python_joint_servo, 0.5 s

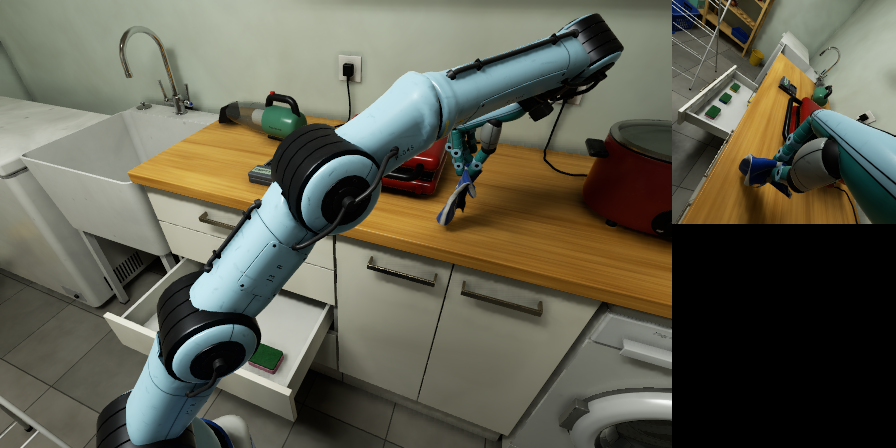R joints 85 35 1 47 37 108 -113, 422 -678 645, 6 -8 -99, 82 57 0, 0, tips 18 45 149, 26 62 150, 5 62 149, -15 57 144, -33 60 130. Camera -63 -197 1000, 73 -29 -62, -38 -92 -2
arm.servo_j([1.481, 0.618, 0.023, 0.814, 0.639, 1.890, -1.973])
arm.gripper.move(0.000)
arm.move_thumb(0.018, 0.045, 0.149)
arm.move_index(0.026, 0.062, 0.150)
arm.move_middle(0.005, 0.062, 0.149)
arm.move_ring(-0.015, 0.057, 0.144)
arm.move_little(-0.033, 0.060, 0.130)

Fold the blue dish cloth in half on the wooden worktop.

arm.servo_j([1.481, 0.612, 0.025, 0.819, 0.643, 1.883, -1.974])
arm.move_thumb(0.019, 0.066, 0.142)
arm.move_index(0.024, 0.051, 0.146)
arm.move_middle(0.005, 0.058, 0.147)
arm.move_ring(-0.015, 0.058, 0.144)
